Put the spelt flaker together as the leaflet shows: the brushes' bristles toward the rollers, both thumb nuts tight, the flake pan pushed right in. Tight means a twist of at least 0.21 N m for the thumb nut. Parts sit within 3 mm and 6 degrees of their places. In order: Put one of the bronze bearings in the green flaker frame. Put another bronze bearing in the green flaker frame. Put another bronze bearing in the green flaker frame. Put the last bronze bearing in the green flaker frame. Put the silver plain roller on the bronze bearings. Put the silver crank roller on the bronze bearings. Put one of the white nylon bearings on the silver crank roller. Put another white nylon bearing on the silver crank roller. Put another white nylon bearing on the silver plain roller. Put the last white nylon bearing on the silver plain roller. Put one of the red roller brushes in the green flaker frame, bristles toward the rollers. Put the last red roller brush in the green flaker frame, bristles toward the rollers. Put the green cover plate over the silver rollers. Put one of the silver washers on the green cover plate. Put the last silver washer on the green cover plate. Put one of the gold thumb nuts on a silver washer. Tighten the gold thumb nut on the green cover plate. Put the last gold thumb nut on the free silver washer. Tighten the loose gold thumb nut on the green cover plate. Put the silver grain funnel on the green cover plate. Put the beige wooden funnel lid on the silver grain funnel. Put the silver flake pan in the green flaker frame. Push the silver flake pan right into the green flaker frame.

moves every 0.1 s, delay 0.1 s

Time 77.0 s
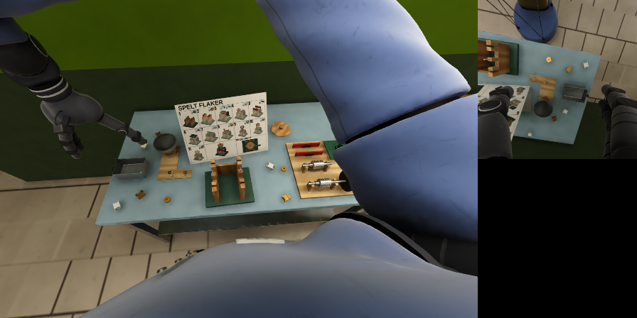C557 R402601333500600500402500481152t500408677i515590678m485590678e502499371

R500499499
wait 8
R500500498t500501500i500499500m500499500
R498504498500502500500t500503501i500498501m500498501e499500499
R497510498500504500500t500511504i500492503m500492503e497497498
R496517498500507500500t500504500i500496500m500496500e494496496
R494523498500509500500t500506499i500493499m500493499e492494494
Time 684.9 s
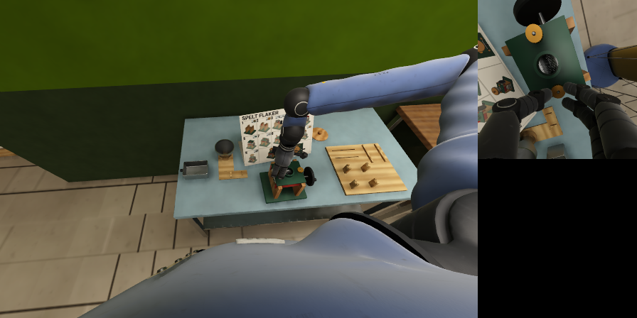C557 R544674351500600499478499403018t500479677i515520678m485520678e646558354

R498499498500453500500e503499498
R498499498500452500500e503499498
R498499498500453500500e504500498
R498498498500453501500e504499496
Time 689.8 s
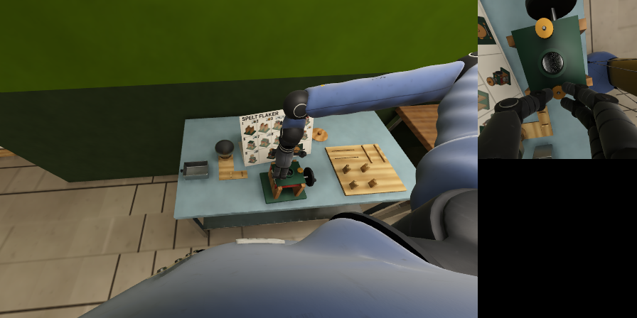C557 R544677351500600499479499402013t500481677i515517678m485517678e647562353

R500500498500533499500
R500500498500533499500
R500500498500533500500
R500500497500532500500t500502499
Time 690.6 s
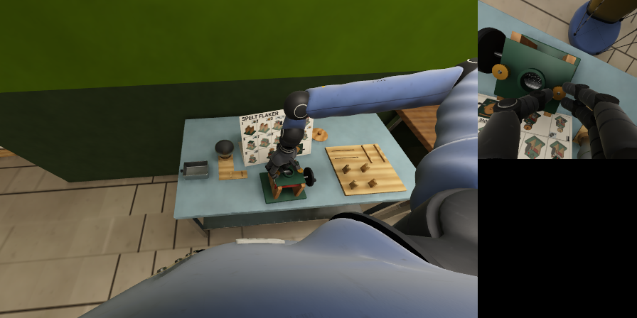C557 R545677351500600499407500464014t500481676i515518678m485517678e647565351

R499500497500533500500
R499500497500532500500
R499500497500532500500i500499500m500499499
R499500498500533500500t500503500i500499500
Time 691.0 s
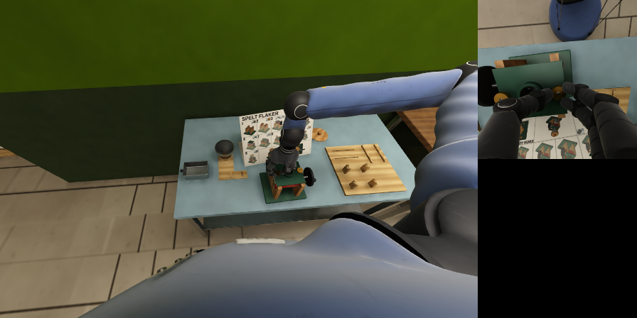C557 R545677351500600499401500512014t500481676i515518678m485517678e648566351

R499500498500533500500
R498500498500533500500
R498500498500533499500
R498500498500533499500
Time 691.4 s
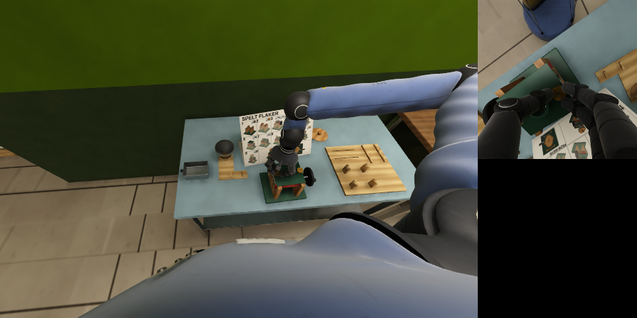C557 R545677351500600499419500558014t500482677i515517678m485518678e648568350

R498501498500533500500m500498500
R498500498500532500500
R499500498500530500500m500497500
R498500498500526500500i500499499m500497499
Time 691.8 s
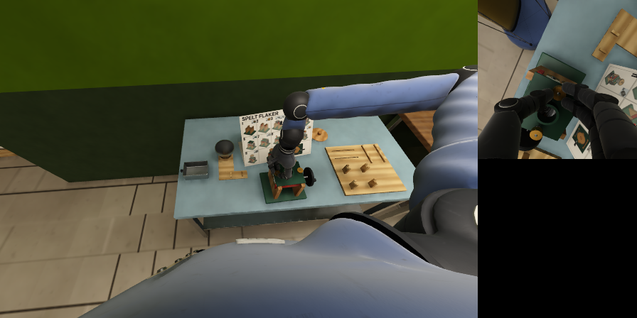C557 R544677350500600499455501589013t500482677i515517678m485518678e648569350

R499500498500519500500m500496499
R499500498500509500500
hold
Rm500496499
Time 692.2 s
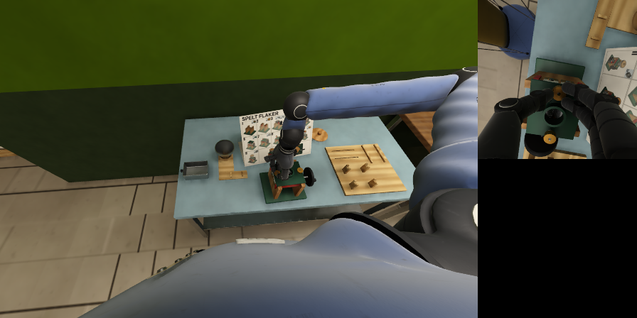C557 R544677350500600499477501597013t500482677i515517678m485518678e648570350

hold
Rt500495500i500506501m500502499
R499498498t500492499i500508500m500504498e503494499
R499497498500498500500t500491499i500509500m500505498e502489501
R499496499500491500500t500495500i500504500m500504500e501484502
R499496499500482500500t500499500i500501500e500479504
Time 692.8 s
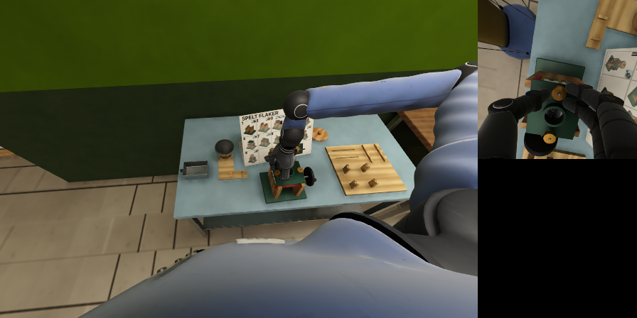C557 R544676350500600499474501597026t500474676i515524678m485522677e647567351

R499497499500474500500e498472506
R500499499500470500500t500501500e496466508
R500498499500471500500e497473505
R500499499500474500500e501488500
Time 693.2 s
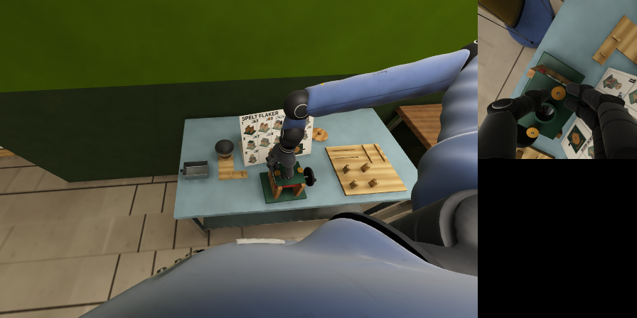C557 R544675350500600500439500579028t500474676i515525678m485524678e645555355

R500499499500479500500
R500502499500486500500
R499500499500493500500
hold
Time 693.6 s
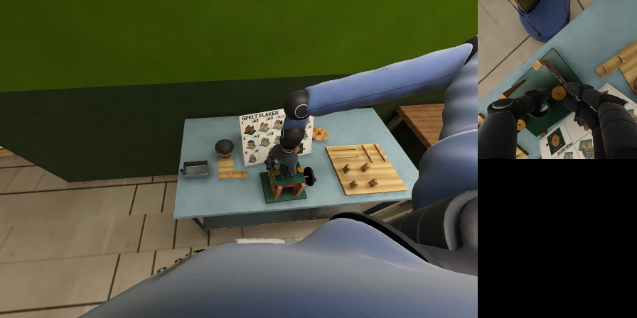C557 R545676350500600500420500560027t500475676i515525678m485524678e644552356

hold
hold
R499500498
R500501498
R500502499
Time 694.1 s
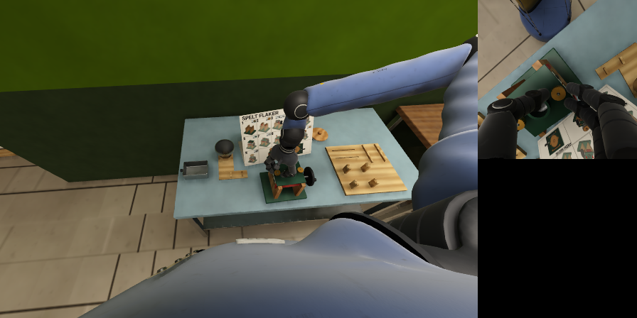C557 R545676350500600500420500559027t500475676i515525678m485524678e644552356

R500503499
R499503499
R499501499
R499500499
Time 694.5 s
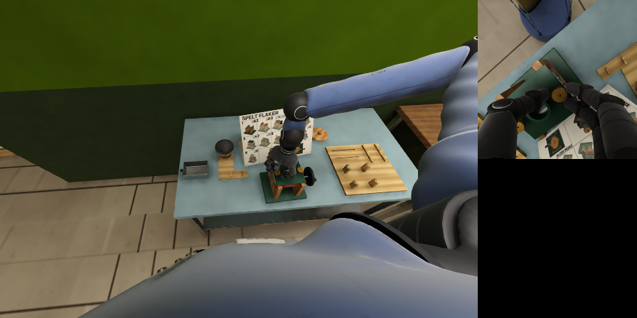C557 R545678350500600499420501560027t500475676i515525678m485524678e644553356

R499500498
hold
hold
Ri500499500
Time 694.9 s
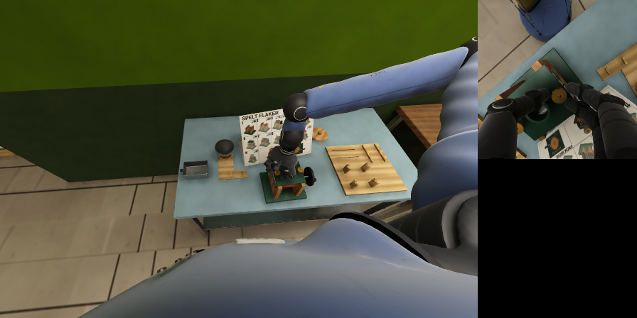C557 R545678350500600500420500560027t500475676i515525678m485524678e644554356

Rt500504500i500495500m500496500
hold
Ri500495500
Rt500504500i500495500m500501500
Rt500501500i500495500
Ri500499500m500499500
Rt500508496i500493497m500491497
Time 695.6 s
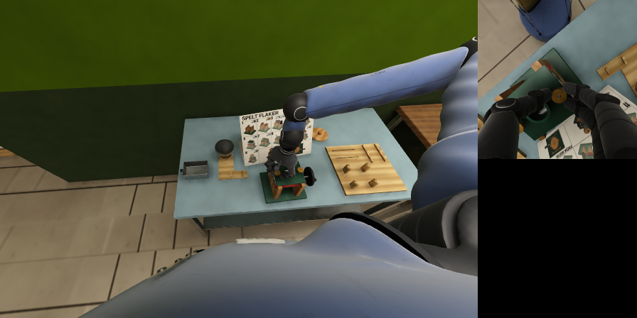C557 R545678350500600500420500560020t500478676i515519679m485523678e644554356

Rt500514494i500489495m500487496
Rt500513495
Rt500514495i500489496m500488496
hold
hold
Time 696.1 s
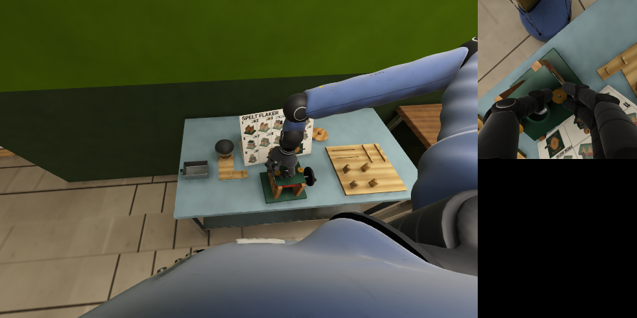C557 R545678350500600500420500560016t500480675i515517677m485520677e644554356

Rt500513495
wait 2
R499498499500502500500
R499498499500505500500
R499498499500506500500
R500498499500506500500
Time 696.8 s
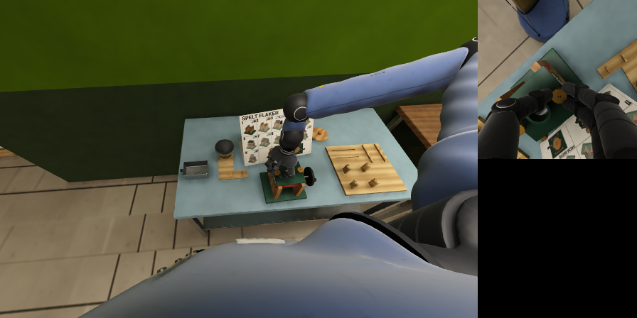C557 R545678350500600499423500563016t500481675i515517677m485520677e644554356

R500499499500506500500
R499499499500506500500t500514494i500489496m500488496
R499498499500505500500t500516493i500487495m500486495
R499498499500506500500t500515494i500489496m500487496
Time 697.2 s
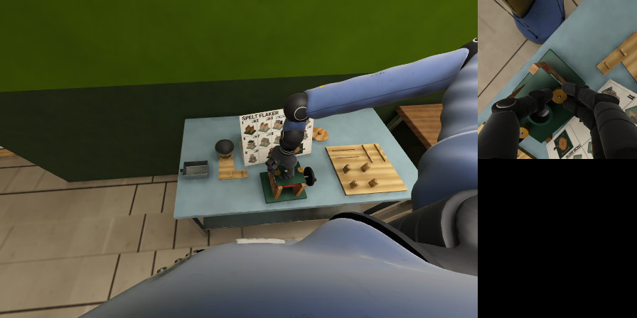C557 R545678350500600499428500570015t500481675i515517677m485520677e644554356

R499499499500506499500t500514494m500488496
R499499499500506499500t500516493i500488495m500486495
R499498499501506500500t500518492i500486494m500484494
R500498499501506500500t500519491i500485494
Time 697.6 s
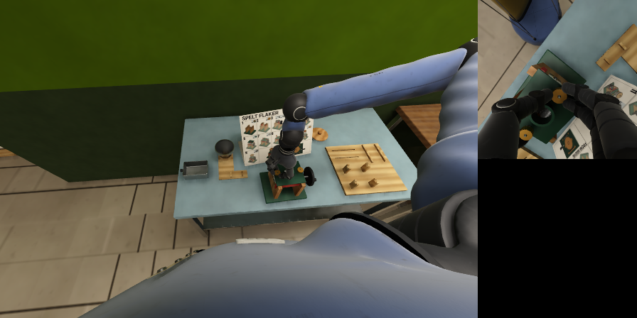C557 R545678350500600499435501576015t500481675i515517677m485520677e644555356

R500499499500506500500m500484494
R500499499500506500500
R499498499500506500500e503496498
R499498499500506500500e502497498
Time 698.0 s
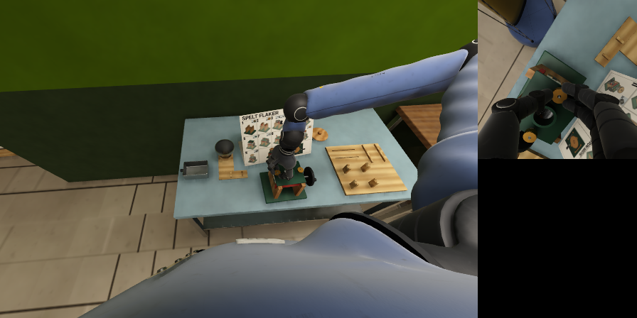C557 R545678350500600500442500581015t500481675i515517677m485520677e645555355

R499498499500506500500
R500498499500506500500
R500498499500506499500
R500498499500506499500
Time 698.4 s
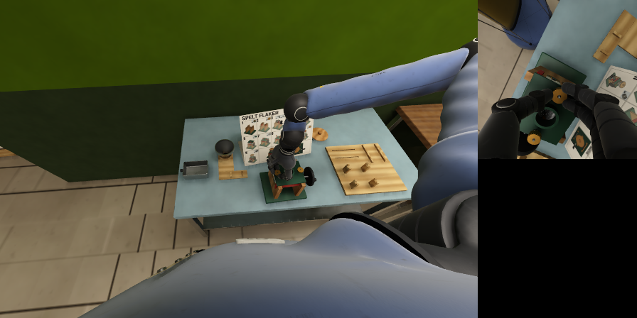C557 R545678350500600500449500586015t500481675i515516677m485520677e644554355

R499498499500506500500
R500498499500506500500
R500498499500506500500
R500498499500506500500
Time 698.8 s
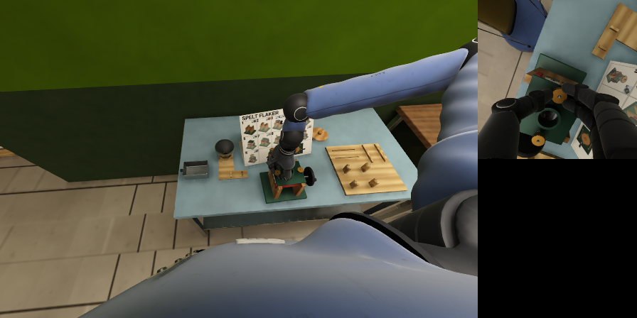C557 R544678350500600500457500590015t500481675i515516677m485520677e644555356

R500498499500506500500
R500498499500506499500
R500498499500506499500
R500499499500506500500
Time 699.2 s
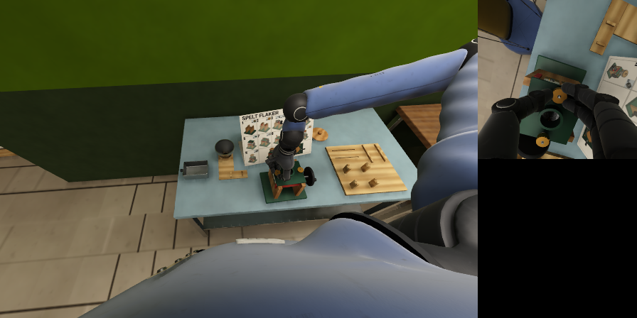C557 R544678350500600500465500593015t500481675i515516677m485520677e644555356

R500498499500506500500
R500498499500506500500
R500499499500506500500
R500498498500506499500
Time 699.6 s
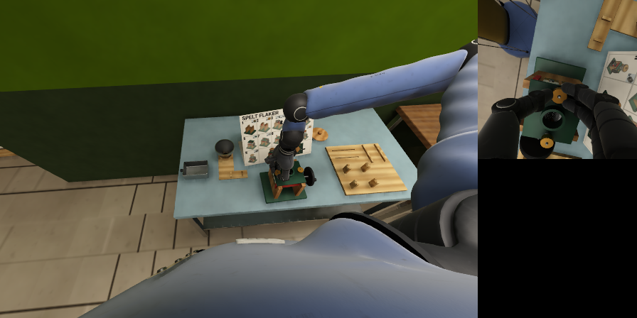C557 R544678350500600500473500596015t500481675i515516677m485520677e644555355

R500498498500506499500
R500498499500506500500e503497497
R500498498500506500500
R500498498500506500500
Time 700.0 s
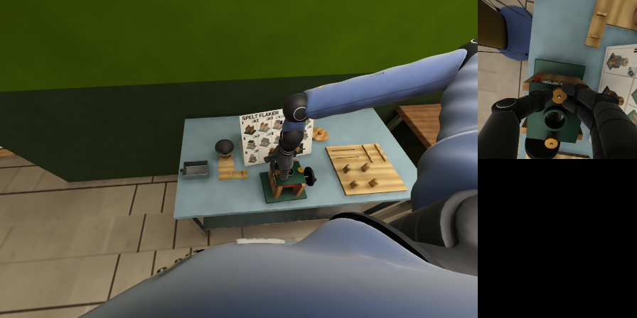C557 R544678350500600500481500598014t500481675i515516677m485520677e644555356

hold
hold
R499499499
hold
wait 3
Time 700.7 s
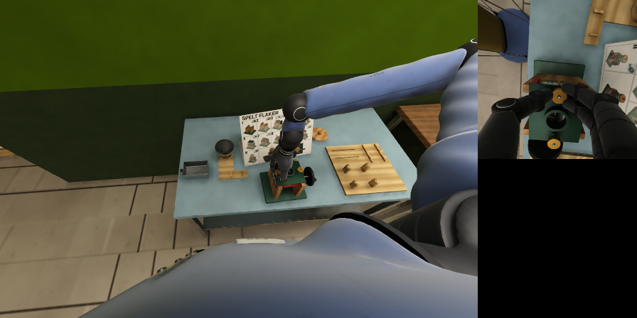C557 R544678350500600500485500599015t500480676i515516677m485520678e644555356

hold
hold
hold
Rt500518493i500487495
Rt500509497i500494498m500492498
Rt500499500i500501500m500500501
Rt500499500i500502500m500502500
Rt500498500i500503500m500503500
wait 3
Rm500499500
R499498498500495500500
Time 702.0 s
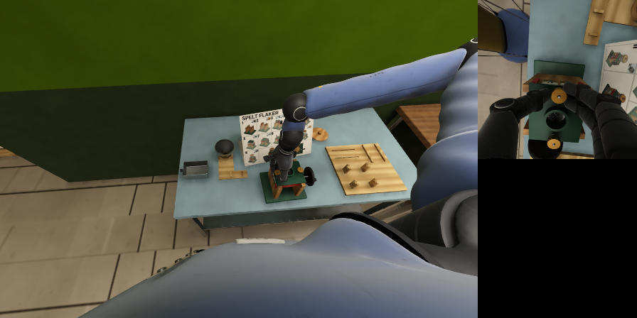C557 R544678350500600500485500599021t500478676i515519677m485523678e644555356

R501498498500488500500
R501499499500477500500
R501499499500466500500e503497497
R500498499500463500500i500499499
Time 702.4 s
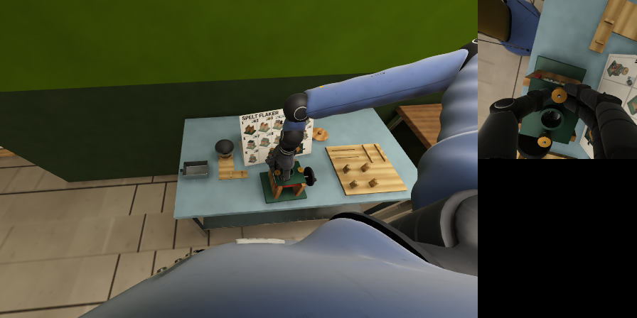C557 R545678350500600499461500592021t500478676i515520678m485523678e644555355

R499498499500466500500
R499498499500473500500i500498499
R500499500500481500500
R500499499500489500500
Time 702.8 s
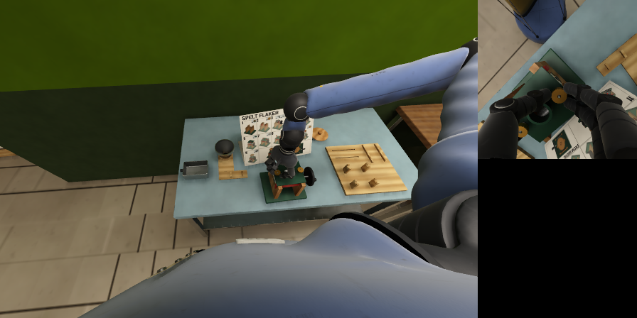C557 R545678350500600499424500565021t500478676i515520677m485523678e644554356

R499499499t500500499
hold
Ri500498500
Rt500497501i500502501
Rt500501502m500496500
hold
Rt500503500m500495500
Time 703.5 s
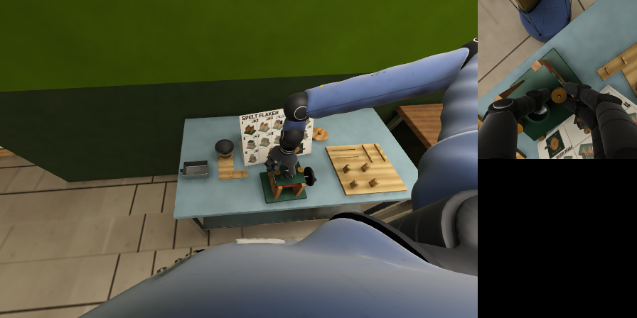C557 R545678350500600499420500560023t500476676i515521678m485522678e644554355

Rt500505500i500501500m500501500
Rt500505498i500497499m500496498
Rt500510496i500492498m500492497
Rm500490497
Rt500510496i500493498m500490497
Rt500513495i500492497m500488496
R499498498501501500500t500515494i500490497m500487496
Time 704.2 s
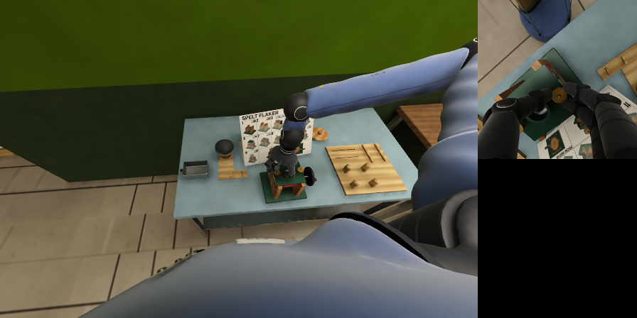C557 R545678350500600499420500560017t500480676i515519677m485520678e644554355

R499498498501504500500
R499498498500505500500
R499498498500506500500
R499498498500506499500
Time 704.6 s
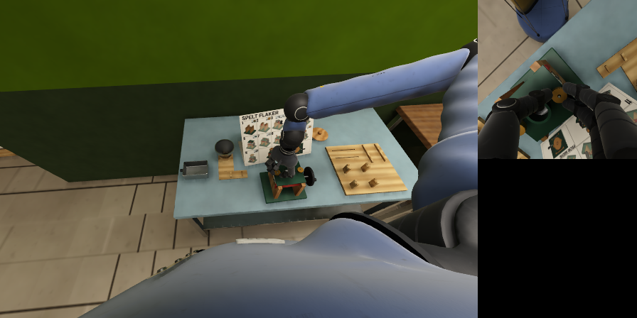C557 R545678350500600500423500564016t500480676i515518677m485519678e645554355

R498498498500506499500t500517493i500489496m500485495
R498498498500506500500t500519492i500487495m500483494e503497498
R499498498500506500500t500521490i500486494m500482492
R499498499500506500500m500482493
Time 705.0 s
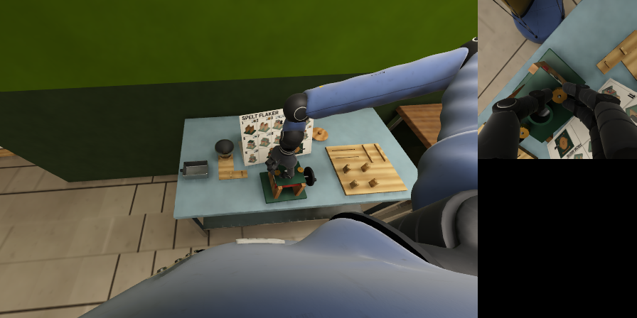C557 R545678350500600500429500571015t500481676i515518677m485519678e644554356

R499498499500506500500
R499498499500506500500t500521491
R499498499500506500500
R499498499500506500500
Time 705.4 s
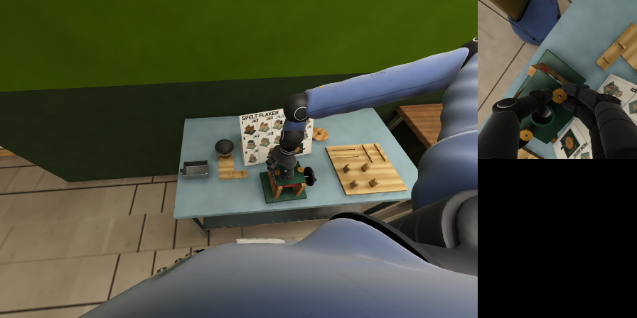C557 R545678350500600500435500576015t500481676i515518677m485519678e644554356

R499498499500506500500
R499498499500506500500
R499498499500506499500
R499498499500506499500
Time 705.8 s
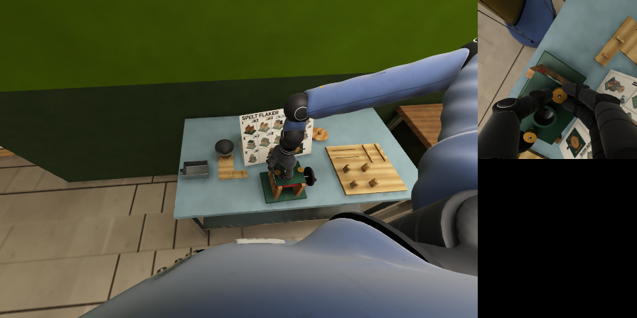C557 R545678350500600500442500582015t500481676i515518677m485519678e644554355

R499498499500506500500
R499498499500506500500
R499498499500507500500
R499498499500506500500
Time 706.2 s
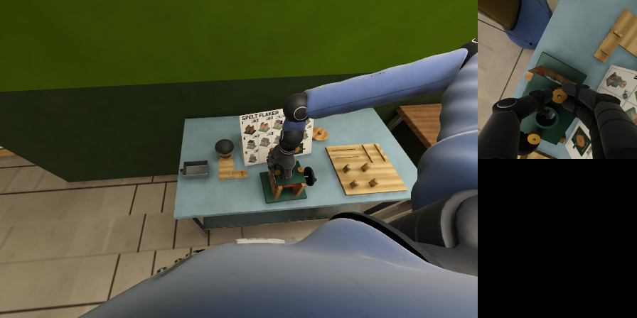C557 R545678350500600499449501586015t500481676i515517677m485519678e644555356

hold
R499498499500502500500
R499498499500503500500
hold
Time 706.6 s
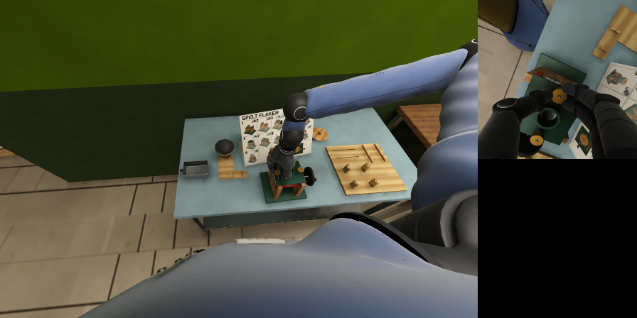C557 R544678350500600499454501589014t500481676i515516676m485519678e644555356

R500498499500502500500
R500498499500503500500
R500498499500505500500
R500498499500505500500
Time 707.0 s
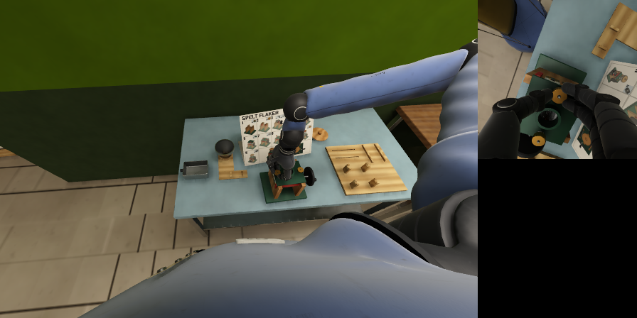C557 R544678350500600499457501590014t500481676i515516676m485519678e644555355

R500498499500504499500
R500498498500503499500
R499498499500503500500i500488495m500481492
R500498499e504497496
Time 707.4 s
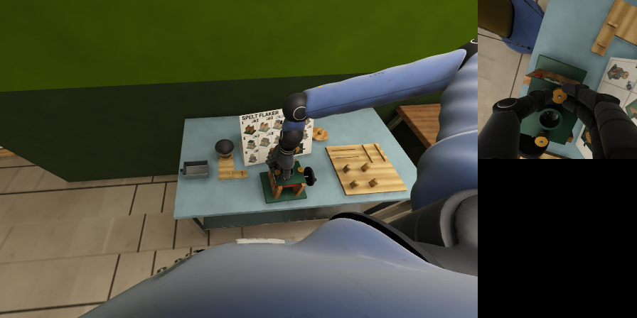C557 R544678350500600499462501592014t500481676i515516676m485520678e644555356

R500498498501502500500
R500498499501504500500
R500498499500505500500
R500498499500506500500
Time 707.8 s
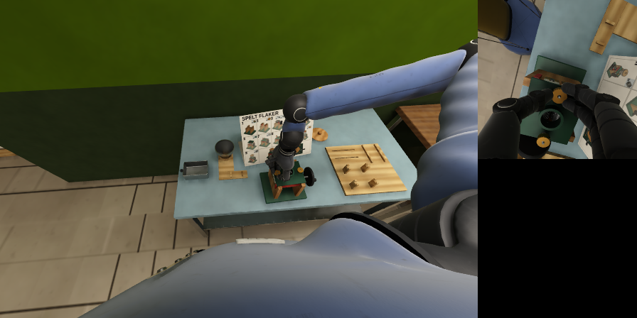C557 R544679350500600500465500594014t500481676i515516676m485520678e644555356

R500498499500506500500
R500498499500506500500
R500498498500507499500
R500498498500507499500
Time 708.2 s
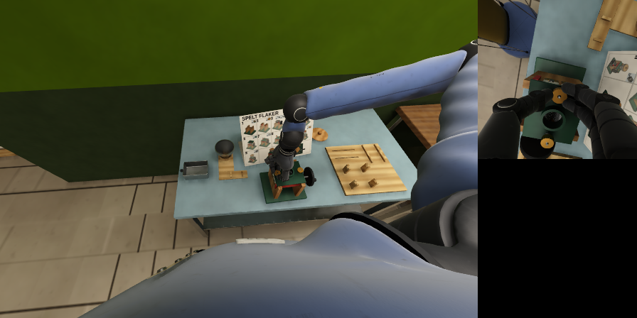C557 R544679350500600500473500596014t500481676i515516676m485520678e644556355

R500498499500506500500
R500498499500506500500
R500498499500507500500
R500498499500505500500
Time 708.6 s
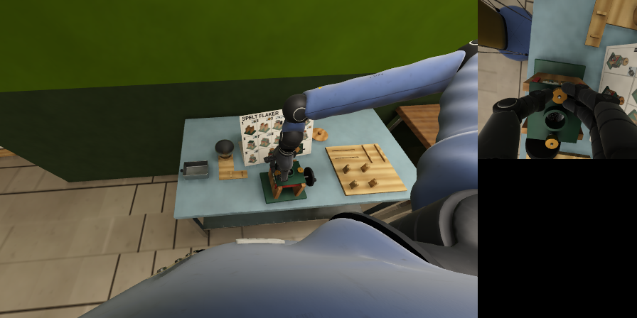C557 R544679350500600500482500598014t500481676i515516676m485520678e644556356

hold
hold
R499499499500500500500
hold
hold
